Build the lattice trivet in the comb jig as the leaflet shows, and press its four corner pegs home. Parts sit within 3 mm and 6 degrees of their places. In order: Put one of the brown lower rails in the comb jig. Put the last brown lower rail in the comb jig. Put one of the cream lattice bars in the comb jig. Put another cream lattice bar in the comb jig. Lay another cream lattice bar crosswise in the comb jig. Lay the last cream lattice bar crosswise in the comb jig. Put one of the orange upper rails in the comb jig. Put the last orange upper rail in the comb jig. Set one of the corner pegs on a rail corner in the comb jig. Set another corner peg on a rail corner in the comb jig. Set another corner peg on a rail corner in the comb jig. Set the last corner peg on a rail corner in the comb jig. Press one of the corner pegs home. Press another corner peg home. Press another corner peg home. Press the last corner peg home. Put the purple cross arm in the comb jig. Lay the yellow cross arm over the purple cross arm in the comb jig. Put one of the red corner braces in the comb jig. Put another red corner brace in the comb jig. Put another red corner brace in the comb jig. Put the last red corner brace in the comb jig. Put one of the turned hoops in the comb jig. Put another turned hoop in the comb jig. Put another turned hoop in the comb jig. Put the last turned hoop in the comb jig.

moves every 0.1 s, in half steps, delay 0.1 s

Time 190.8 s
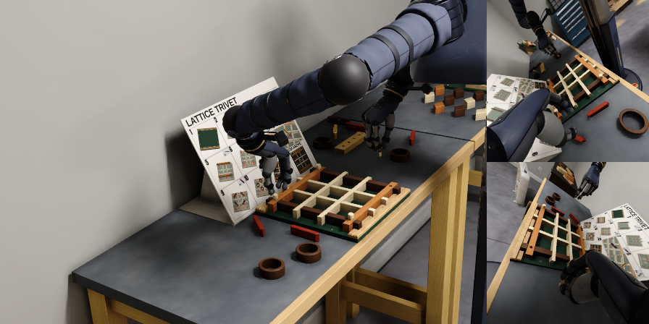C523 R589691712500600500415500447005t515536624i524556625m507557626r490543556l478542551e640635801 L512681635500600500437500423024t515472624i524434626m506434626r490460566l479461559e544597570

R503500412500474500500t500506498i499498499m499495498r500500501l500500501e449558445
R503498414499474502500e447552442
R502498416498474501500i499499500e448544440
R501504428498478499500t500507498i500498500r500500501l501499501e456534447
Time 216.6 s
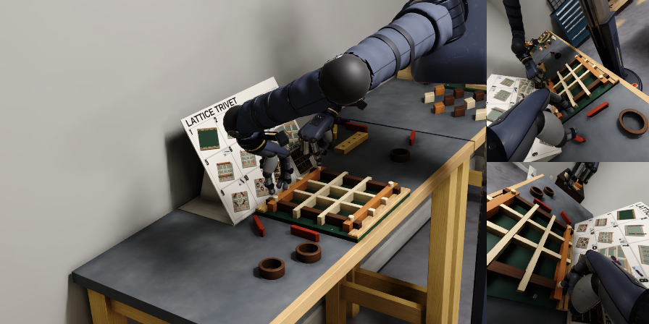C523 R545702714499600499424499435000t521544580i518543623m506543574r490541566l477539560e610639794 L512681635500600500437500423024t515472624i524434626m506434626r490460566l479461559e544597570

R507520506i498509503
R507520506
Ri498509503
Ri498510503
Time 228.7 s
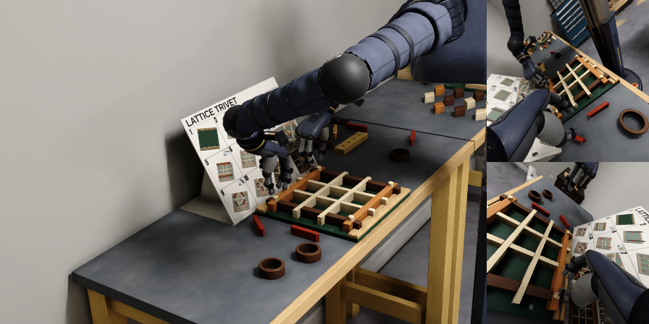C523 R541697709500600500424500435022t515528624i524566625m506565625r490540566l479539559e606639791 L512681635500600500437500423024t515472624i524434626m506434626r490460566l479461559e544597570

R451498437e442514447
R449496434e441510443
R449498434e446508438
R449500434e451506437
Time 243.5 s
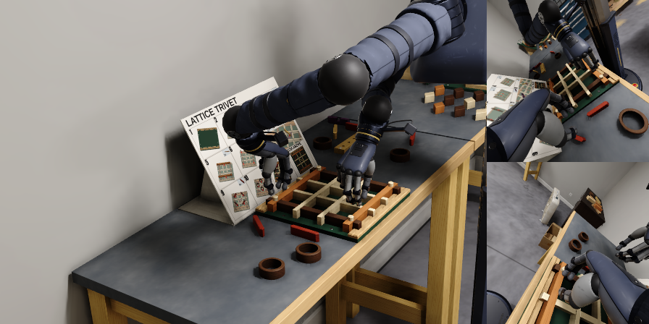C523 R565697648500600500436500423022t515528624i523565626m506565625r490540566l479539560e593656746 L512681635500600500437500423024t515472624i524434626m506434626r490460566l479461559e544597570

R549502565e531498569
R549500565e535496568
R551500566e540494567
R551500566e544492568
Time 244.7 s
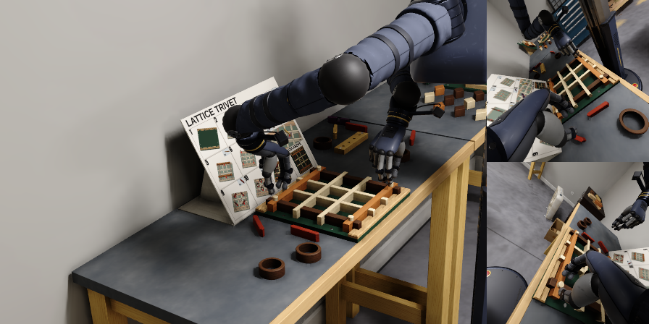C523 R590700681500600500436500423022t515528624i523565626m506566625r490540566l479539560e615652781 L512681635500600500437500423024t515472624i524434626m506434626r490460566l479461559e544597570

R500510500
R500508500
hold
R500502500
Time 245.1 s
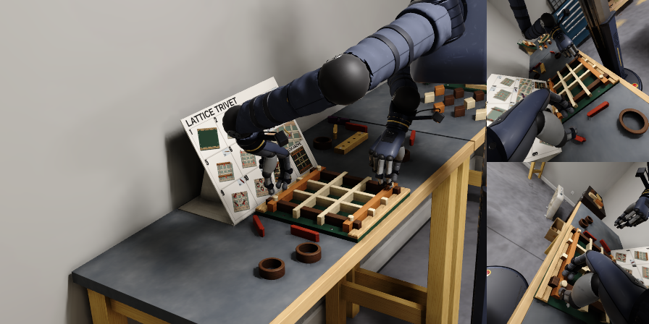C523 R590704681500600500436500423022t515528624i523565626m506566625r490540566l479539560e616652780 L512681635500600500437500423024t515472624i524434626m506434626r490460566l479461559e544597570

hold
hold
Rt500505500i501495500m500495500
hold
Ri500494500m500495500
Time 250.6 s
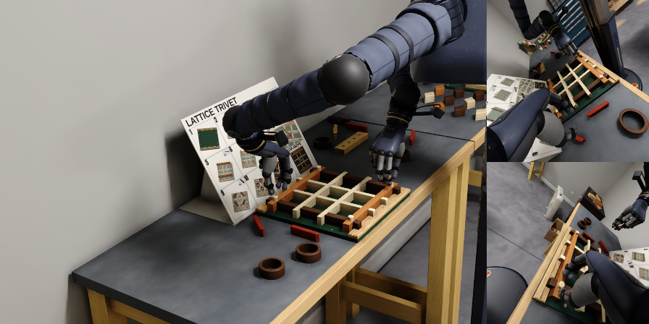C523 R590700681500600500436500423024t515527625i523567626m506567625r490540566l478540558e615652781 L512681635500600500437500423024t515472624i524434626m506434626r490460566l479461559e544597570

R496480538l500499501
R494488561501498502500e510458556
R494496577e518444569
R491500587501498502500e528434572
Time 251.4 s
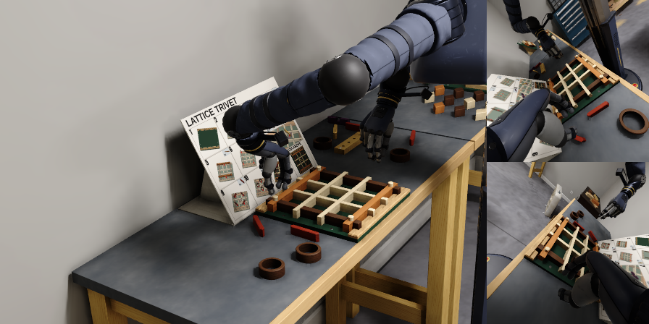C523 R587695709497600501438499422024t515527625i523567626m506567625r490540566l478539559e623631804 L512681635500600500437500423024t515472624i524434626m506434626r490460566l479461559e544597570

R492502589504498501500
R492500589504498501500
R493500587501498502500
R495500588501498502500
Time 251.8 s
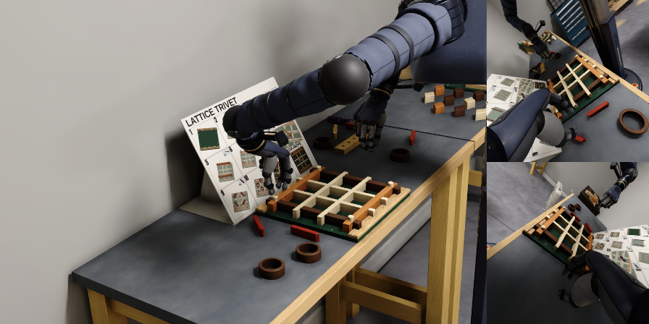C523 R585695729495600503439500421024t515527625i523567626m506567625r490540566l478539559e633615813 L512681635500600500437500423024t515472624i524434626m506434626r490460566l479461559e544597570

R492500589501498502500
R492500589501498502500
R493500585501498502500
R494500581502498501500
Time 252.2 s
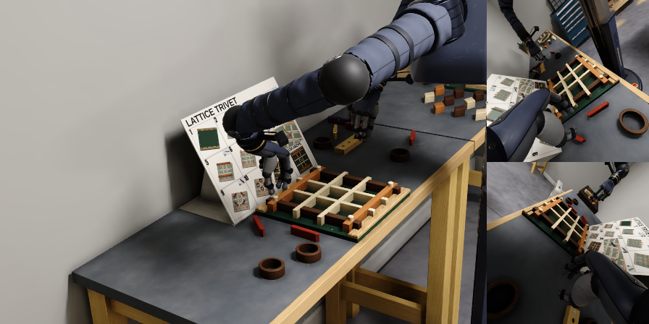C523 R583695749493600504440499420024t515527625i523567626m506567625r490540566l478539559e641601817 L512681635500600500437500423024t515472624i524434626m506434626r490460566l479461559e544597570

R494500575502498501500e509462505
R494502567501498502500
R495502565503498503500
R496502569
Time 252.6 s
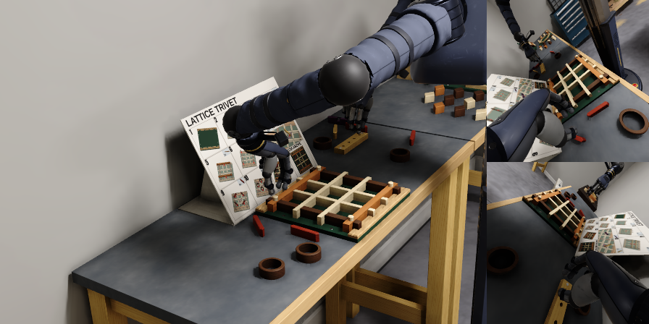C523 R582695766491600505441499419024t515527625i523567626m506567625r490540566l478539559e644593818 L512681635500600500437500423024t515472624i524434626m506434626r490460566l479461559e544598570

R496500578502498501500
R494498583501498502500
R495500586501498502500
R493502587501498502500
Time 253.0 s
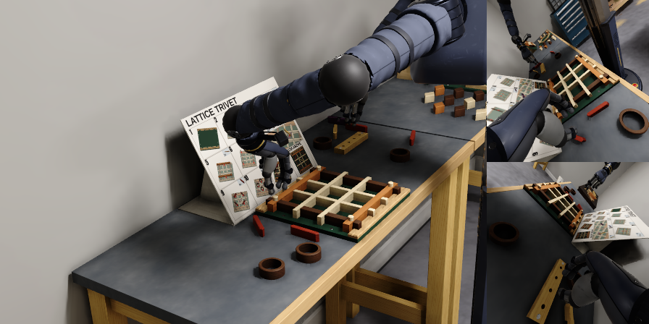C523 R580695783490599507442500418024t515527625i523567626m506567625r490540566l478539559e650591817 L512681635500600500437500423024t515472624i524434626m506434626r490460566l479461559e544598570

R490502589503498503500
R492500589503496503500
R493500587
R493502587501498502500
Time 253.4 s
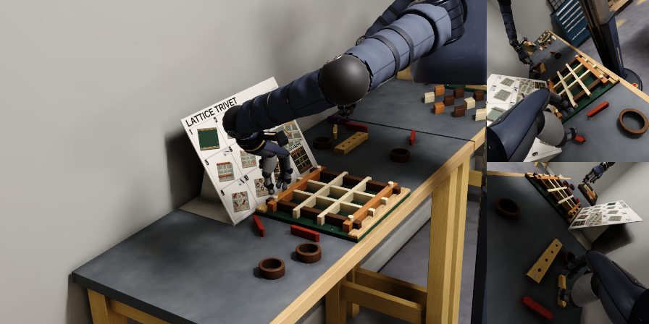C523 R578695802488599508444499417024t515527625i523567626m506567625r490540566l478539559e650591817 L512681635500600500437500423024t515472624i524434626m506434626r490460566l479461559e544598570

R491502587503498503500
R492506576
R495512565502500501500
R494520544
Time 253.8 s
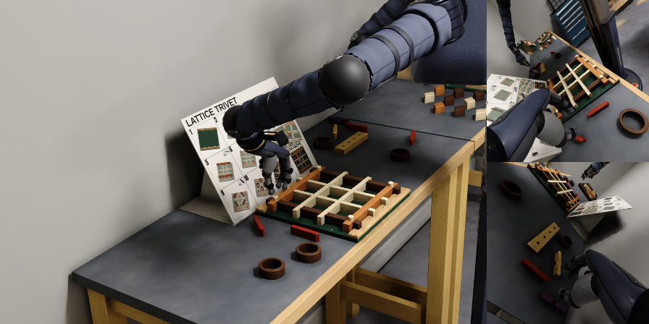C523 R577696821486599509445499417024t515527625i523567626m506567625r490540566l478539559e645593818 L512681635500600500437500423024t515472624i524434626m506434626r490460566l479461559e544598570

R493526525502500501500
R494526513
R495524509e486522496
R498518506e493520496
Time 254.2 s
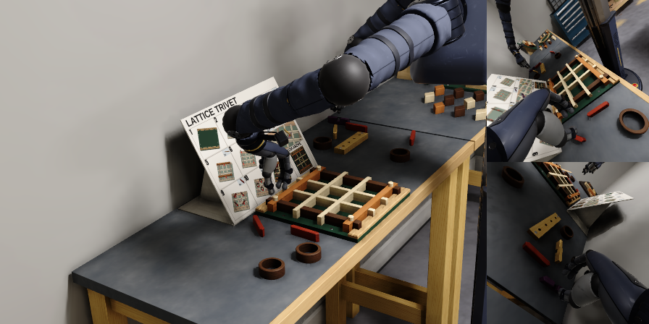C523 R575701828486599509445500416024t515527625i523567626m506567625r490540566l478539559e639597818 L512681635500600500437500423024t515472624i524434626m506434626r490460566l479461559e544598570

R501512504e496512499
Re500508500
hold
R500500500
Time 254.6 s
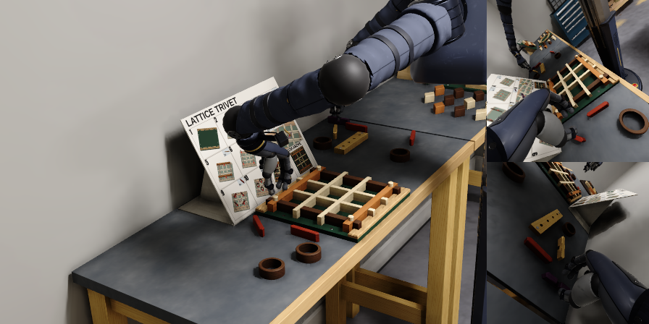C523 R575704829486599509445500416024t515527625i523567626m506567625r490540566l478539559e638601817 L512681635500600500437500423024t515472624i524434626m506434626r490460566l479461559e544598570

hold
R500500500
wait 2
R501502498
R501506498
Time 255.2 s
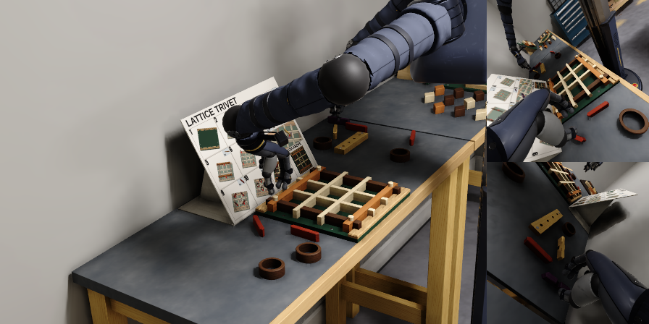C523 R575704829486599509445500417024t515527625i523567626m506567625r490540566l478539559e638601817 L512681635500600500437500423024t515472624i524434626m506434626r490460566l479461559e544597570

R499512498500498500500
R499516498e497518497
R499518498e499520496
R501520498e497516497
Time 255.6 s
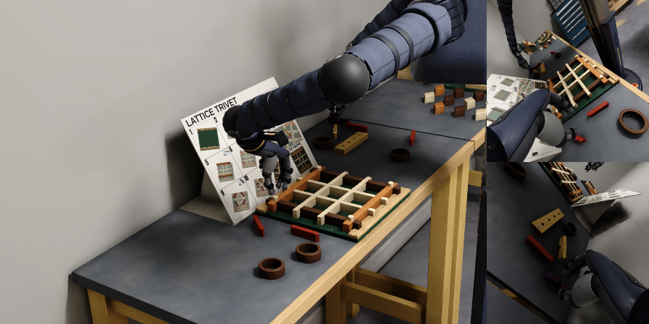C523 R574706829485598509446500416024t515527625i523567626m506567625r490540566l478539559e638603817 L512681635500600500437500423024t515472624i524434626m506434626r490460566l479461559e544597570

R499516498e497514497 Le498496501
R500512500e499512496
R502508501e499508496
R500506500e501508498
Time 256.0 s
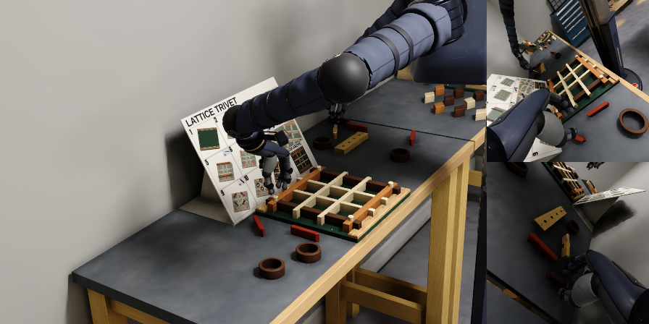C523 R574710828486599509446500416024t515527625i523567626m506567625r490540566l478539559e637606816 L512681635500600500437500423024t515472624i524434626m506434626r490460566l479461559e543597570

R500504500e502506499
Re504504499
hold
hold
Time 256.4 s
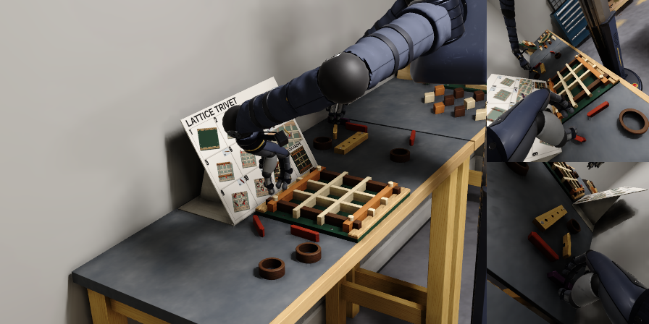C523 R574711829486599509446500416024t515527625i523567626m506567625r490540566l478539559e637608815 L512681635500600500437500423024t515472624i524434626m506434626r490460566l479461559e543597570

hold
Rt500506500i500494500m500495500
hold
Rt500506500i500494500
Rt500506500i500494500m500495500
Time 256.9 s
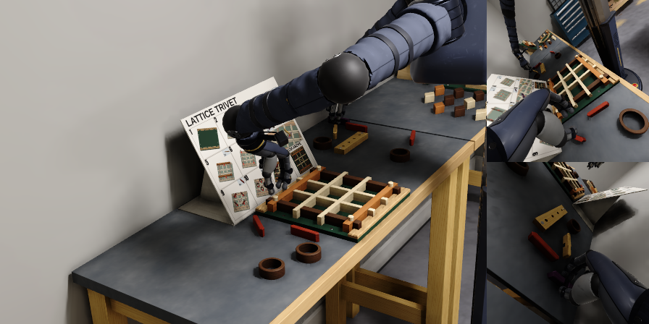C523 R574711828486599509446500416015t515532625i524562626m506562625r490540566l478539559e637608815 L512681635500600500437500423024t515472624i524434626m506434626r490460566l479461559e543597570

Rt500505500i500494500m500495500
Rm500495500
Rt501505498i500497499m500499499
Rt502514494i499494497m500496497r500500498l501500498
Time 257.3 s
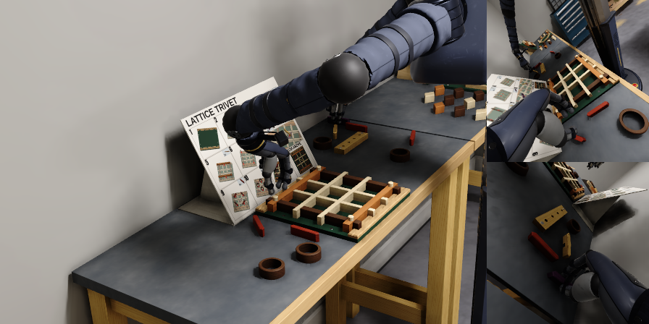C523 R574711828486599509446500416008t515535625i524558626m506558625r490540566l478539559e637608815 L512681635500600500437500423024t515472624i524434626m506434626r490460566l479461559e543597570

Rt502518493i498492497m500495497r500500497
Rt502513495i498494497l501500497
Rt502512496i498493497r500500497l501500497
Rt502512496i499492497r500500497
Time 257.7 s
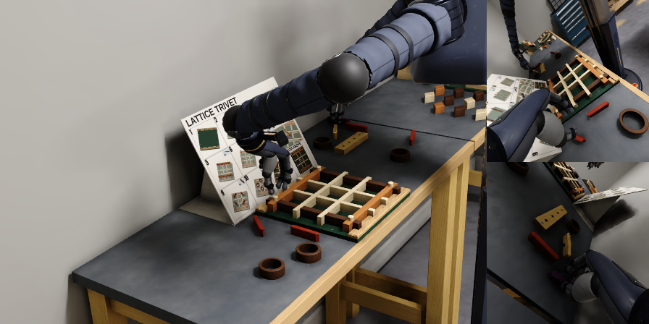C523 R574711829486599509446500416001t515541623i523557625m507558624r490540563l479539557e637608815 L512681635500600500437500423024t515472624i524434626m506434626r490460566l479461559e543597570

Rt502513495i499491497m499494497l500500498
Rt502514495m499493497r500500497l500500498
R502496499t502515494i498490496l500501498
R502488499t502516493m500492496r500501497
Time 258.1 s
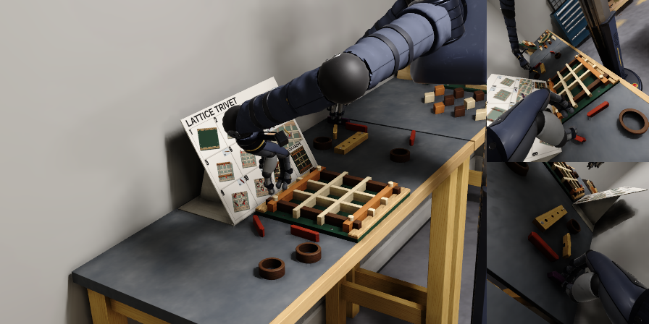C523 R574711828486599509446500416001t515541623i524557625m506558624r490540560l479539554e637608816 L512681635500600500437500423024t515472624i524434626m506434626r490460566l479461559e543597570

R502480499t502516494l500501498
R502474494t503515494i498491497m500493497r500501498
R505468489t503514495m499494498r500501498l500501499
R507462483i498493498m499495498l500501499
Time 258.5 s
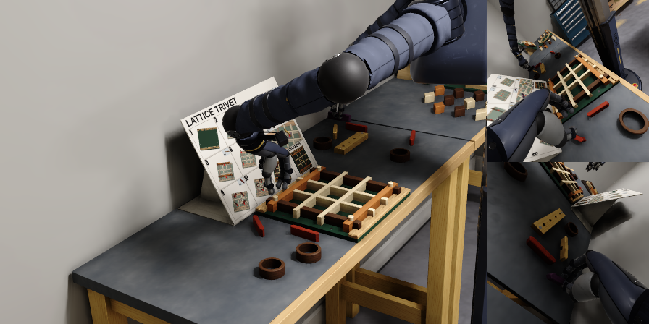C523 R575706827486599509446500416000t514542623i524555625m507557624r490541558l479540552e640605816 L512681635500600500437500423024t515472624i524434626m506434626r490460566l479461559e543597570

R511456476t503512495r500501499
R511458468500502500500t503511496i499494498m500496499r500501499l500501499
R507464458500504500500t502510496i499495498m500497499
R499476444500508500500t502509497r499502499
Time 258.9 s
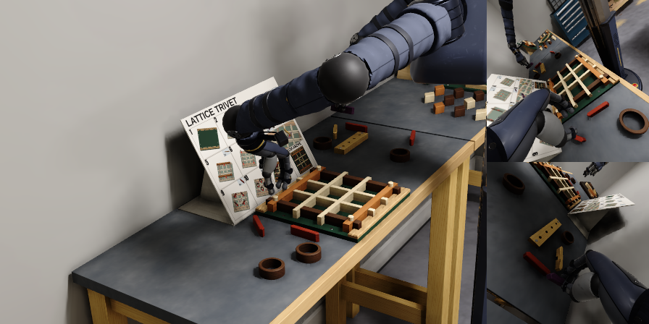C523 R577697821486598510445500417000t514541623i523555625m506557624r490542556l478542551e647597817 L512681635500600500437500423024t515472624i524434626m506434626r490460566l479461559e543597570

R491488427498512499500t502508497i499496498m500498499
R485494417498514499500t502507497
R484496415500514500500i500497499
R483498417500514500500t502509497i500495499m499497499
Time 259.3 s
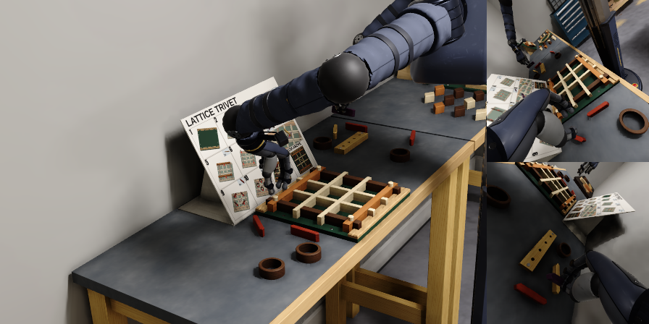C523 R575694805487599511437500422000t515541623i523556625m507557624r490543556l478542551e651593816 L512681635500600500437500423024t515472624i524434626m506434626r490460566l479461559e543597570

R482498421500514500500t502511496i499494498m499496498
R485498425500512500500t502512496
R487498434499510502500t502511496m500496499
R489498441498510501500t502510496i499495498
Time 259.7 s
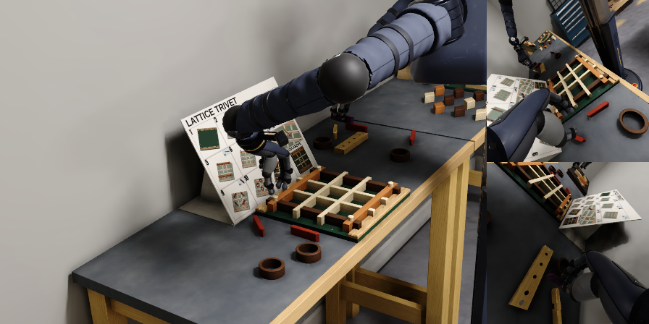C523 R572694788488598513430501428000t514541623i523555625m506557624r490543556l478542551e650594817 L512681635500600500437500423024t515472624i524434626m506434626r490460566l479461559e543597570

R491498442498510499500m500497499
R490498439500510500500t502509497i499496499
R484498436500512500500e491538495
R483498431500514500500t502508497
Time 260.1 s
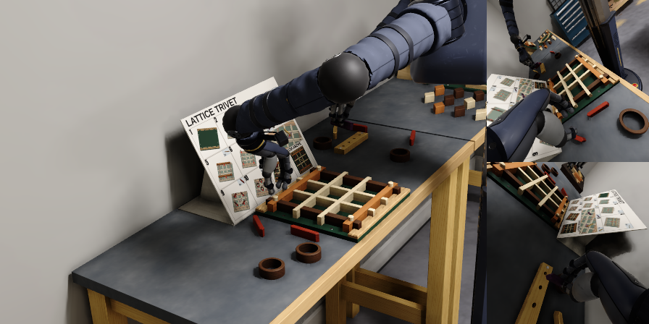C523 R569694774489599513425500434000t515541623i523555625m506557624r490543556l478542551e647597817 L512681635500600500437500423024t515472624i524434626m506434626r490460566l479461559e543597570

R486500424500514500500
R481498416500514500500t502507498m500498500
R482498414500516500500i500497499
R482498412502516501500
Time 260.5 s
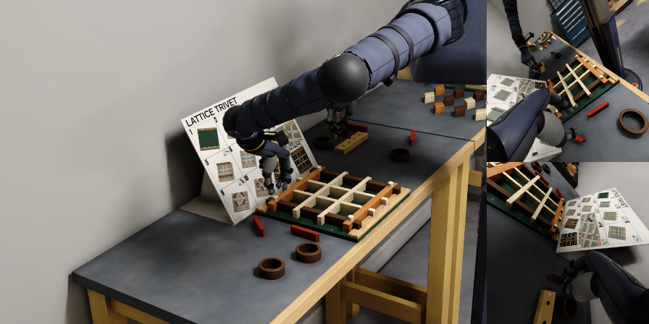C523 R566694757491599514418500442000t515541623i523555625m506557625r490543556l478542551e644610814 L512681635500600500437500423024t515472624i524434626m506434626r490460566l479461559e543597570

R482498412502516501500t501506498
R482496412500516500500t501505498i499498499m500499499l500500501
R484496413500514500500t501504499m500499500r500499501l501499501
R484496415500514500500t501503499i500499500r500499502l501499502
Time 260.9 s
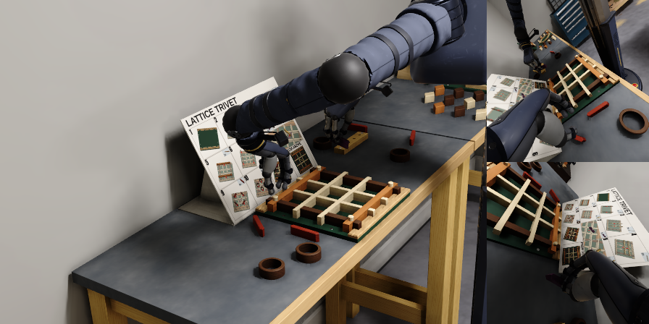C523 R562693737492599515412500453000t515541623i524555625m506557625r489543556l478542551e636628807 L512681635500600500437500423024t515472624i524434626m506434626r490460566l479461559e543597570

R482496414500514500500t501504499i500498500r500499503l501499502
R480498412500514500500
R480500412500514500500t500503499l500499501
R482498412500516500500t500502499i500499499m500500499r500499501l500499502e451558412
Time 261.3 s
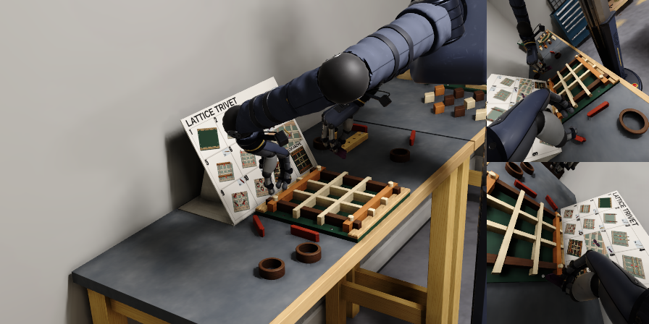C523 R558692718494599516407500463000t515541624i524555626m506557625r490542559l478541553e626646792 L512681635500600500437500423024t515472624i524434626m506434626r490460566l479461559e543597570

R482498412500516500500t500501500r500499502
R482498412502514501500t500501500r500499503l501500502
R482498412500514500500t501502499m500499500l501500502
R482498412500514500500t501504499i499497500m500498500r500500501l501500501e457524407
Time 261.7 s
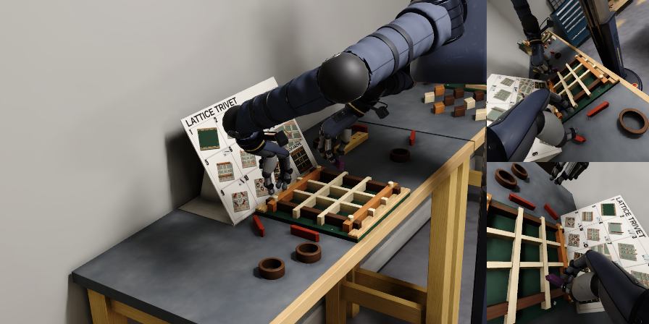C523 R554692698496599517403501474001t515540624i524555625m506557625r490541561l479540555e616658771 L512681635500600500437500423024t515472624i524434626m506434626r490460566l479461559e543597570

R484498415500514500500r500500499l500500499e451514412
R484498423500514500500i499496499r500501498e463510415
R488506439500510500500t500503499i500498499e480506430
R493514457499506502500t500502499i500499499r500500499e492504454
